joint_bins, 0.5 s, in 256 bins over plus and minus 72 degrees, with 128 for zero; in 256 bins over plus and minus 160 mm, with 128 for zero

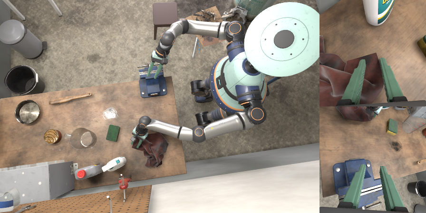R joints 72 25 -38 99 -111 95 -22, 530 -67 216, 42 49 -76, 90 -28 32, 30. L joints 88 14 -102 41 -117 74 85, 684 283 17, 36 45 -82, 78 -63 0, 30. Torso joints 318. Camera 553 328 1353, -3 -19 -98, -99 14 1

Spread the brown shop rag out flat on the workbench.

128 128 128 127 128 128 128 97 126 127 128 126 128 127 128 0 128
